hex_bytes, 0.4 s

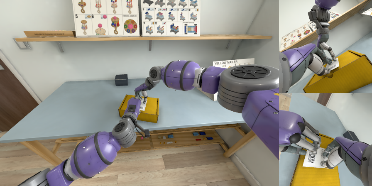R 14 389 458, 8 99 -5, -83 10 55, 20, tips 15 29 125, 21 62 125, 4 65 125, -12 65 121. L -7 378 395, 11 71 70, -10 71 -70, 21, tips 15 -29 125, 21 -64 125, 4 -65 125, -12 -66 122. Base. Head 0 36. Camera 478, 0 58 81, 100 0 0

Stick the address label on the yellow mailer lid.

800800800800800800A658008008007F58297FC8008008008008008007F38327D7800800800C8A800800800800800800800800800800800800800800800800800
